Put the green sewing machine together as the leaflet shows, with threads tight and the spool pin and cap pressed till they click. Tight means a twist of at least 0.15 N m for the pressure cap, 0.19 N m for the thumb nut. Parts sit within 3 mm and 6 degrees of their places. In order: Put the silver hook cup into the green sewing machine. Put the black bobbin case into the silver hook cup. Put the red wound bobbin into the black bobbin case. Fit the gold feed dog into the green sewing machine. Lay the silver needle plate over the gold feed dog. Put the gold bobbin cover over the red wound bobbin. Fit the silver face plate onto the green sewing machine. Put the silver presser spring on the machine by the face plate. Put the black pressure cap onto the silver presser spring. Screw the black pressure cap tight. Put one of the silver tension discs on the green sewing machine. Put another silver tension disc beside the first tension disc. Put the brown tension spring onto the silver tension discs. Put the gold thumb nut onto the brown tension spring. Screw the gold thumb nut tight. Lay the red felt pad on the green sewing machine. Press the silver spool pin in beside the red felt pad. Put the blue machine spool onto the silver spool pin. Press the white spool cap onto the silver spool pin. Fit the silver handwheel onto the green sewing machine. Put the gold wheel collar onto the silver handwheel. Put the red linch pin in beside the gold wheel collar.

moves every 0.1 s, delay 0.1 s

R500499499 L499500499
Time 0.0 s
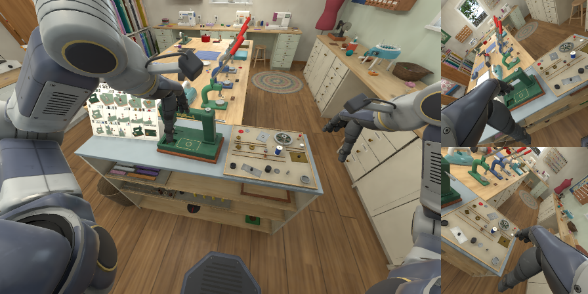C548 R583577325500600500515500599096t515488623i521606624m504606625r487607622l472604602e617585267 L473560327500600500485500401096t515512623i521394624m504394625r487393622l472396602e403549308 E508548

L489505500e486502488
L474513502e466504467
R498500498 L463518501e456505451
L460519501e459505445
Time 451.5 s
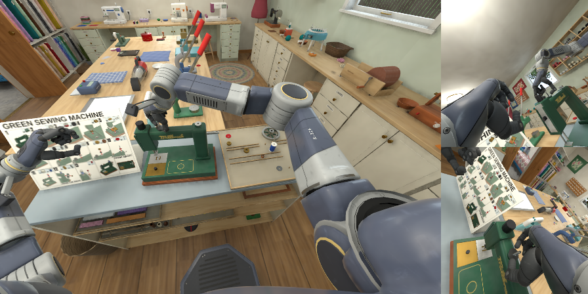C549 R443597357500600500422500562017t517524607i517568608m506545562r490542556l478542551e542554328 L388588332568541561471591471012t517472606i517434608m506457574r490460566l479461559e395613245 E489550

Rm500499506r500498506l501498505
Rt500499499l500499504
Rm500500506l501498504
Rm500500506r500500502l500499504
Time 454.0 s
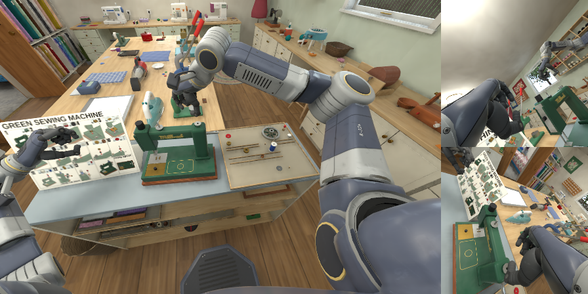C549 R478579357499600501422499562021t517521606i517572608m506543575r490540566l479539560e573547324 L388588332568541561471591471012t517472606i517434608m506457574r490460566l479461559e395612245 E489550

R548499497
R548504497
R546509497
R545515494e534515479
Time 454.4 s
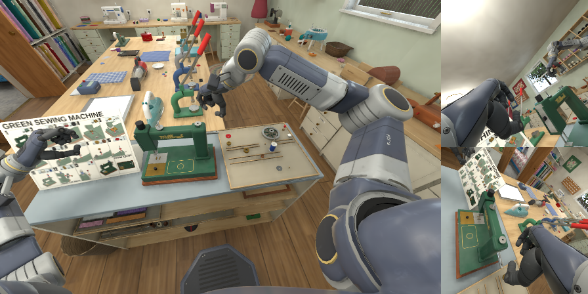C549 R496580356499600501422499562021t517521606i517572608m506543575r490540566l479539560e587551319 L388588332568541561471591471012t517472606i517434608m506457574r490460566l479461559e395612245 E489550

R544520493e534517476
R542523493e531520475
R541524492e529521472
R540523492
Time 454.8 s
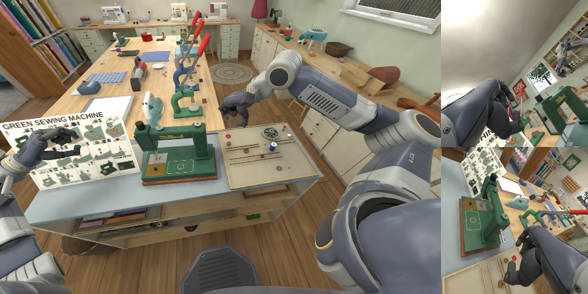C549 R515589354500600500422499562021t517521606i517572608m506543575r490540566l479539560e602559308 L388588332568541561471591471012t517472606i517434608m506457574r490460566l479461559e395612245 E489550

R540521493
R542524492
R543526492e519521463
R543527492e516519462
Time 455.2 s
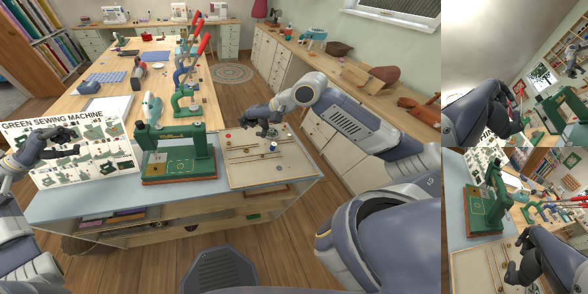C549 R535601350499600500422499562021t517521606i517572608m506543575r490540566l479539560e615572289 L388588332568541561471591471012t517472606i517434608m506457574r490460566l479461559e395612245 E489550

R543527492
R542525493
R539524494
R534527493
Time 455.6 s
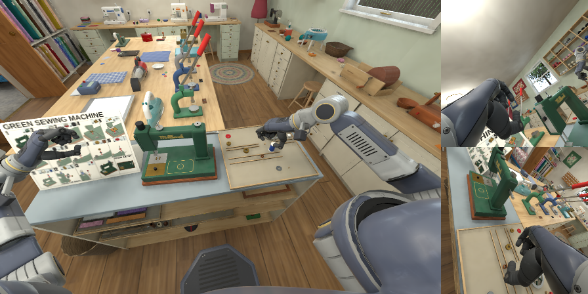C549 R551611348499600500422499562021t517521606i517572608m506543575r490540566l479539560e618580276 L388588332568541561471591471012t517472606i517434608m506457574r490460566l479461559e395613245 E489550

R529531494e501515476
R525536497e498515481
R522541500e495519485
R519543501e493520488
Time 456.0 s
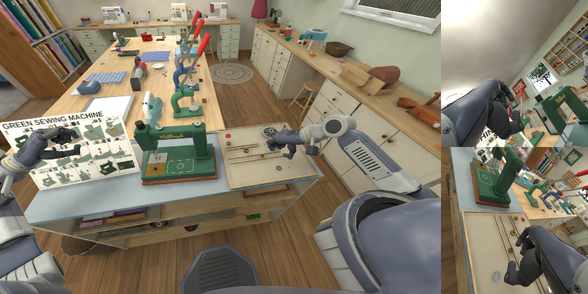C549 R564628346499600500422500562021t517521606i517572608m506543575r490540566l479539560e618590263 L388588332568541561471591471012t517472606i517434608m506457574r490460566l479461559e395612246 E489550

R517542501e492518490
R516538499
R514531498
R510523499
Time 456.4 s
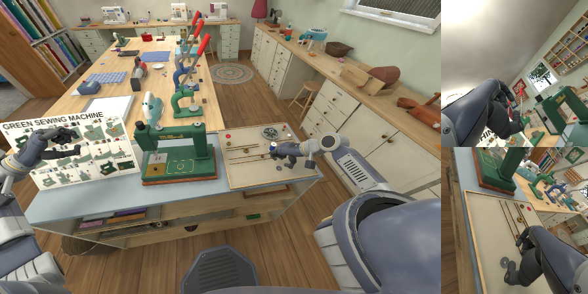C549 R571646346499600500422500562021t517521606i517572608m506543575r490540566l479539560e614597258 L388588332568541561471591471012t517472606i517434608m506457574r490460566l479461559e395612245 E489550

R507516499
R505510499
R503505500
hold
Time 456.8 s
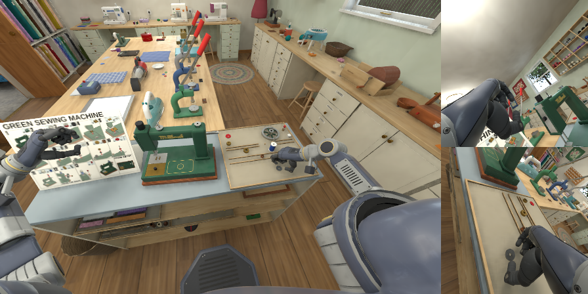C549 R574651347500600500422500562021t517521606i517572608m506543575r490540566l479539560e613600258 L388588332568541561471591471012t517472606i517434608m506457574r490460566l479461559e395612245 E489550

R500500499
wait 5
R499500499
hold
hold
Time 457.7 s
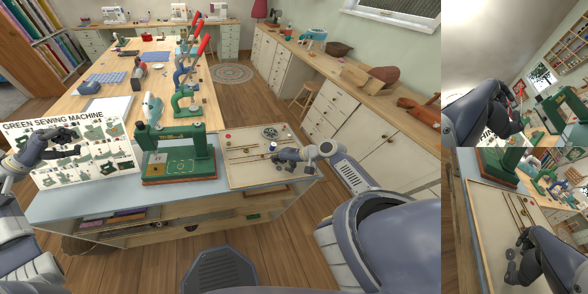C549 R573651347500600500422500562021t517521606i517572608m506543575r490540566l479539560e613600258 L388588332568541561471591471012t517472606i517434608m506457574r490460566l479461559e395612245 E489550

hold
R499503500
R499507501
R499508501
R500507500
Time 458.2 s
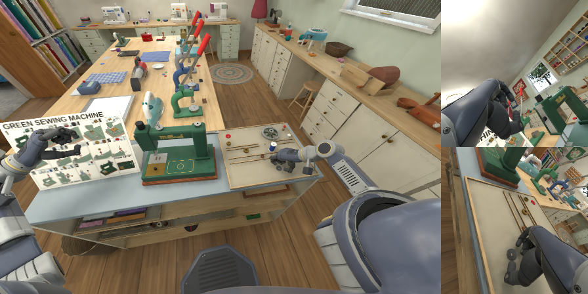C549 R573654347500600500422500562021t517521606i517572608m506543575r490540566l479539560e612601258 L388588332568541561471591471012t517472606i517434608m506457574r490460566l479461559e395612245 E489550

R500505499
R501503498
hold
hold
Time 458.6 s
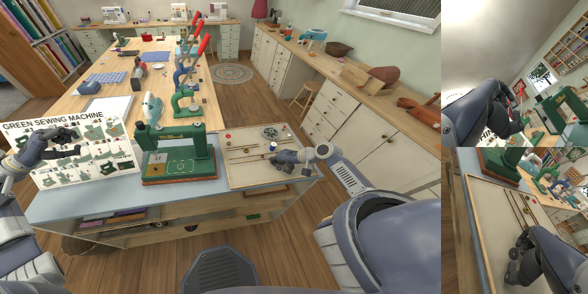C549 R573655347500600500422500562021t517521606i517572608m506543575r490540566l479539560e612602258 L388588332568541561471591471012t517472606i517434608m506457574r490460566l479461559e395612245 E489550

hold
Rt500505500i500495500
hold
Ri500495500
Rt500502500i500495500
Rt500502500i500495500
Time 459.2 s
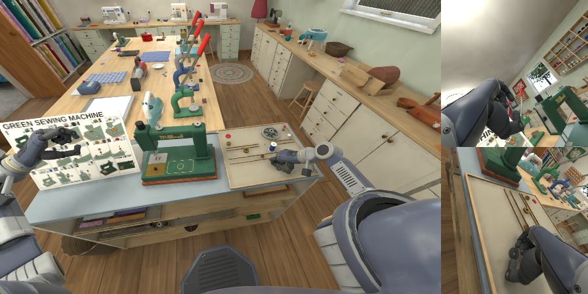C549 R573655347500600500422500562014t517526606i517567608m506543574r490540566l479539560e612602258 L388588332568541561471591471012t517472606i517434608m506457574r490460566l479461559e395612245 E489550

Ri501495500
Rt500499500i500499500
Rt500501499i500498499m500501499l500500499
Rt501504498i501496498m500500497r500500497l501500497
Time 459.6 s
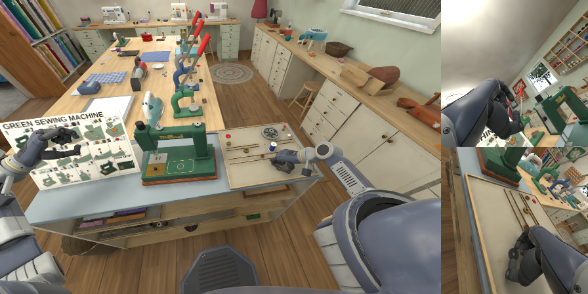C549 R573655347500600500422500562013t517526607i518564608m506543574r490540566l479539560e612602258 L388588332568541561471591471012t517472606i517434608m506457574r490460566l479461559e395612245 E489550

hold
Rt501505498i501495498m500500497r500500497l501501497
Rm500500497r500500497l501501497
Rt500504498m500500497
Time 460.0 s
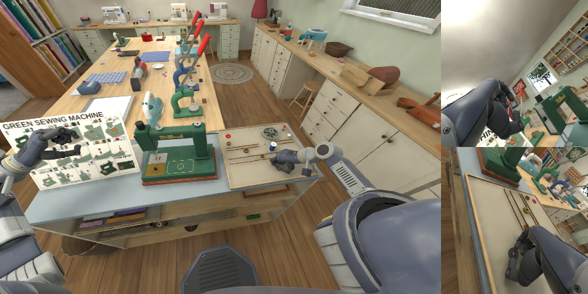C549 R573655347500600500422500562012t518527607i518565608m506543570r490540562l479540556e612602258 L388588332568541561471591471012t517472606i517434608m506457574r490460566l479461559e395612245 E489550

Ri501494498m500500497r500500497l500500498
Rm500500497r500500497l500500498
hold
Rm500500497r500501498l500501498
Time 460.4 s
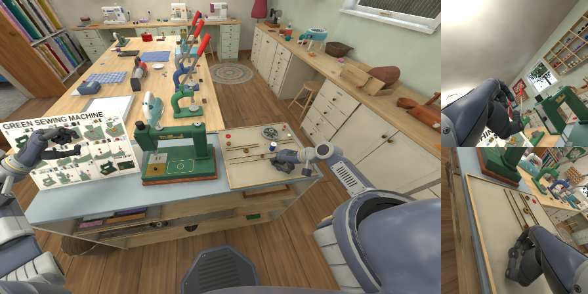C549 R573655347500600500422500562012t518527607i518565608m506543567r491540559l479540553e612602258 L388588332568541561471591471012t517472606i517434608m506457574r490460566l479461559e395612246 E489550

R500499499
R499497499e503496502
R500494499m500501498r499501499l500501499
R500492499
